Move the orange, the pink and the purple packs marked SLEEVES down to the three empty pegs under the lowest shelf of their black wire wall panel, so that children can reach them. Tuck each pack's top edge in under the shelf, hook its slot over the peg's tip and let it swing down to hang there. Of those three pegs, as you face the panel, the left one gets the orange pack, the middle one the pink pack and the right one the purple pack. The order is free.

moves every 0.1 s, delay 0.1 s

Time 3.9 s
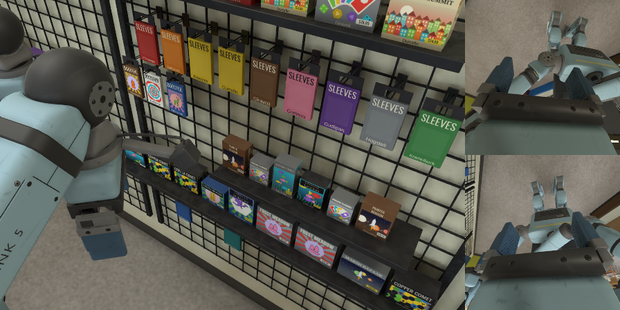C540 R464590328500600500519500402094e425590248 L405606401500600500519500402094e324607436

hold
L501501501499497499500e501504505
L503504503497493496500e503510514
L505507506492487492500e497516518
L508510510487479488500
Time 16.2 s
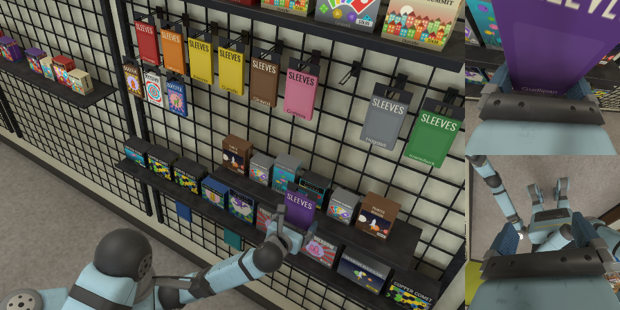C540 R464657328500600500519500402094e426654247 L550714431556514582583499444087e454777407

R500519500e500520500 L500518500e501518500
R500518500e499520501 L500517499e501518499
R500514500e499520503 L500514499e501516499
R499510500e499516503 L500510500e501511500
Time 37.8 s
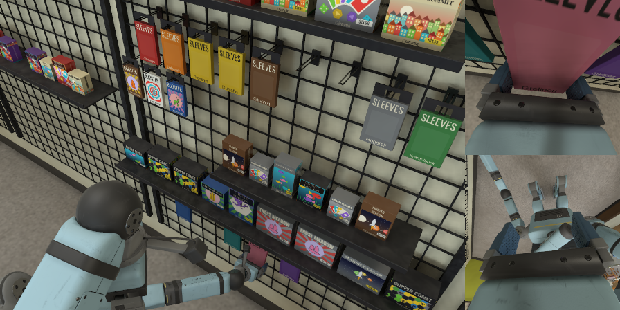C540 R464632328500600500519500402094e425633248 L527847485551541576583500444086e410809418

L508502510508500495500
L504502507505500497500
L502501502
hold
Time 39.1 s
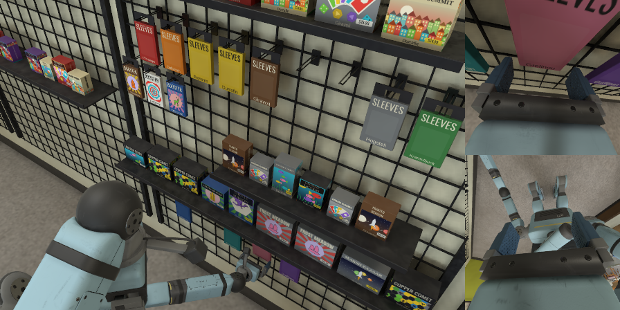C540 R464632328500600500519500402094e425633248 L529848487554530579583500444094e414805419

L474491471
L466489468e453527494
L457487465e445526494
L453481466e444523494
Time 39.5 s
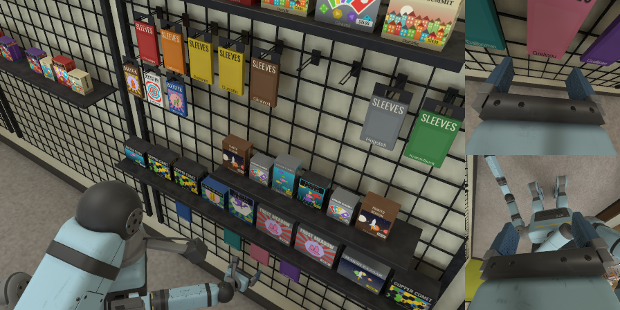C540 R464632328500600500519500402094e425633248 L516844474554530579582499443094e397817416

L452472472501499499500e447517497
L457460484502499499500e454508504
L463450498e464501512
L469444507502500499500e474496517
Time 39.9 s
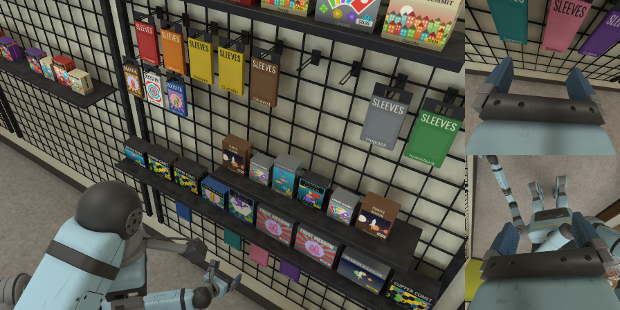C540 R464632328500600500519500402094e425633248 L496830463554529579583500444094e374825415

L475443512e482493520
L476442516e486490523
L474441517501499499500e486488525
L474440517e488487525
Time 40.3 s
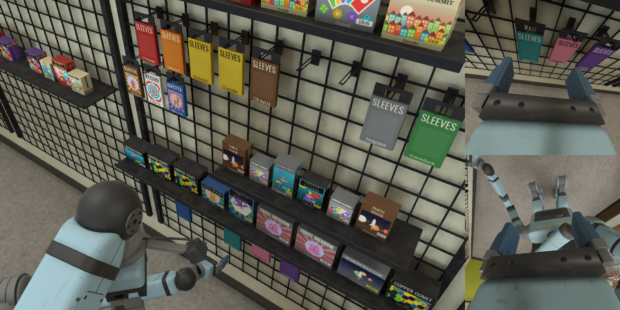C540 R464632328500600500519500402094e425633248 L484805469554527579583499444094e364822423

L477441517502500499500e493485525
L479440517e496484526
L478440516e499482527
L477439517501500499500e500480527
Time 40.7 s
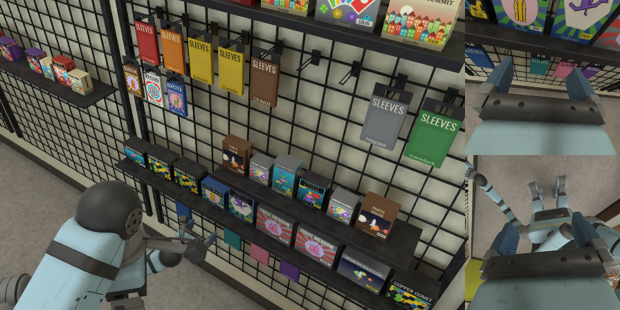C540 R464632328500600500519500402094e425633248 L473778476555525580583500444094e360815435

L478438518e502478527
L479439518501499499500e505476527
L479441516501499499500e506476526
L478442515e506475525
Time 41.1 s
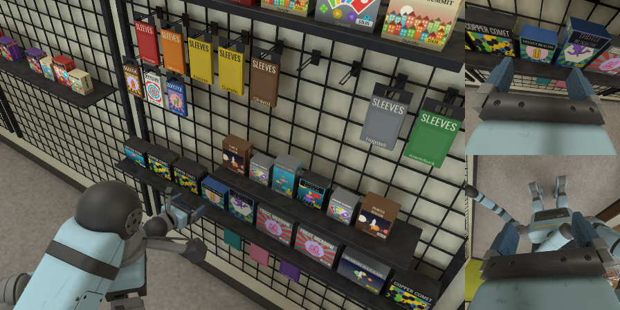C540 R464632328500600500519500402094e425633248 L463751483555523580583499444094e361806447

L477443515502500500500e505474524
L476443515502500499500e505473523
L476441515e506469524
L476439515501500499500e508464525
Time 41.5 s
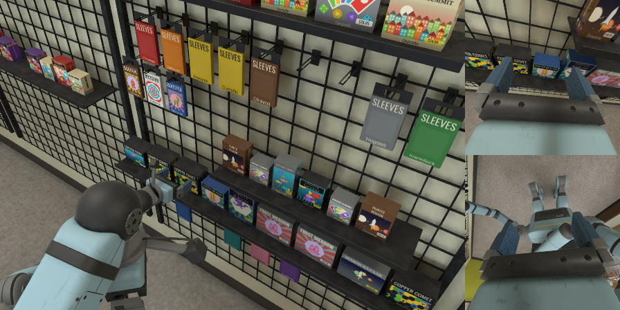C540 R464632328500600500519500402094e425633248 L453726490555521581583500444094e363794458

L478439515e508461525
L480440517501499499500e506459523
L481443519502499499500e502458521
L483445522
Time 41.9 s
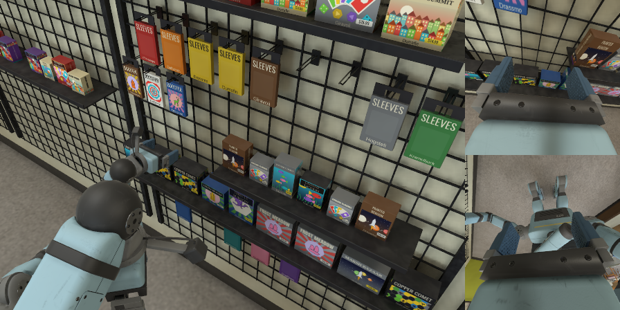C540 R464632328500600500519500402094e425633248 L442695498555519581583500444094e366772471

L486444524501500499500
L491443527502500499500
L496444529502500498500
L500451528502501498500e480446512
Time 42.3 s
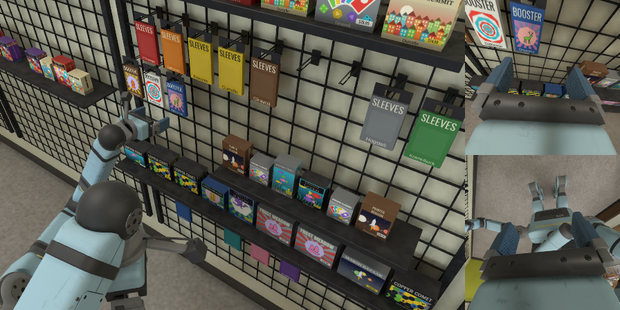C540 R464632328500600500519500402094e425633248 L438674508555517582583500444094e365756477

L501463523502501499500e482456507
L501470519502500499500e501473503
L503472517e530491499
L504476514e541497497
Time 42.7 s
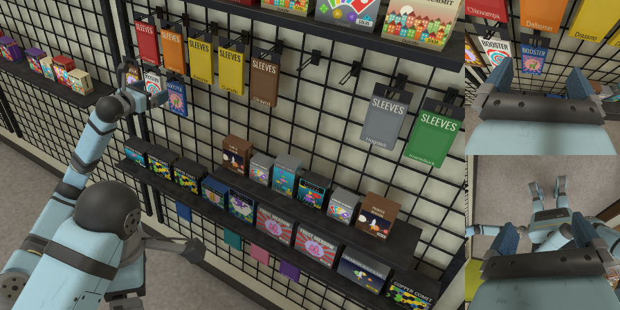C540 R463632328500600500519500402094e425633248 L437657518555515582583500444094e360737480

L505480511501500499500e531494497
L502487506e517496498
L500494502e506500499
hold
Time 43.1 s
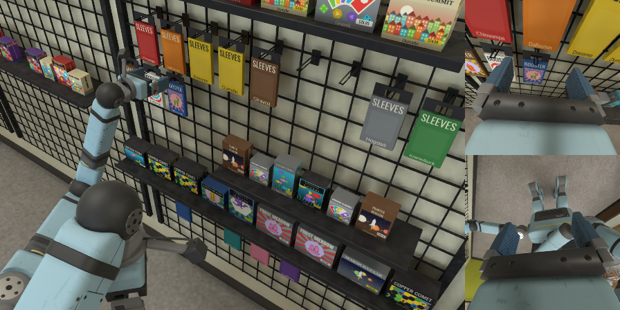C540 R464632328500600500519500402094e425633248 L438649522556514582583499444094e374735479

hold
hold
hold
L506500510
L513501521
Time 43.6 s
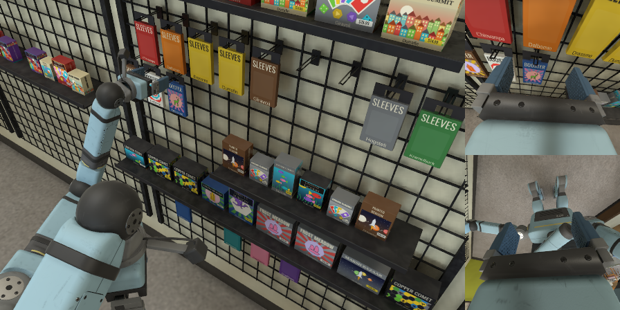C540 R464632328500600500519500402094e425633248 L439649523556513582583499444094e375735479

L519502529500500501500
L520500532
L518499527
L514499521
